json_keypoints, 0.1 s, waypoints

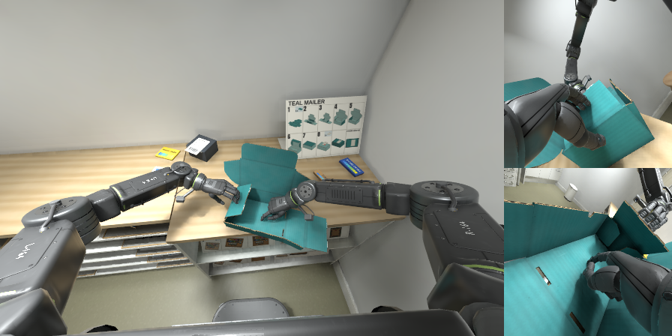R 436 -112 867, 0 3 -100, 5 100 3, 0, tips 28 65 79, 24 92 102, 4 33 54, -9 32 49, -18 31 46. L 463 65 958, -15 -51 -85, 24 81 -53, 56, tips 13 -5 105, 17 -74 105, 3 -74 105, -10 -74 102, -23 -74 92. Base. Head -3 48. Camera 132 -3 1511, 67 -4 -74, -5 -100 0
{"right": {"points": [435.6, -115.5, 987.2, 435.3, -121.6, 866.9, 436.3, -101.6, 867.6], "thumb": [27.5, 65.4, 79.4], "index": [24.5, 92.0, 101.7], "middle": [4.4, 33.4, 54.2], "ring": [-8.6, 31.6, 49.2], "little": [-18.0, 31.5, 45.8]}, "left": {"points": [481.0, 126.2, 1059.2, 471.8, 96.3, 937.3, 453.8, 34.1, 977.8], "thumb": [13.0, -4.9, 104.5], "index": [17.4, -73.9, 105.4], "middle": [3.2, -73.7, 104.9], "ring": [-10.3, -74.1, 102.4], "little": [-22.7, -73.9, 92.0]}, "base": [0.0, 0.0, 0.000], "head": [-0.052, 0.837]}

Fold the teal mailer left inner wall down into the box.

{"right": {"points": [433.4, -114.8, 978.6, 433.1, -125.0, 858.7, 433.8, -105.1, 858.6], "thumb": [27.6, 65.7, 79.4], "index": [26.2, 76.0, 105.5], "middle": [4.4, 33.4, 54.1], "ring": [-8.6, 32.5, 49.1], "little": [-17.8, 31.3, 46.4]}, "left": {"points": [481.2, 125.6, 1058.1, 472.0, 96.0, 936.0, 454.1, 33.3, 976.7], "thumb": [13.0, -5.7, 104.6], "index": [17.9, -75.6, 105.3], "middle": [3.3, -73.0, 104.9], "ring": [-10.3, -73.9, 102.4], "little": [-22.8, -75.9, 92.0]}, "base": [0.1, -0.2, 0.000], "head": [-0.055, 0.837]}
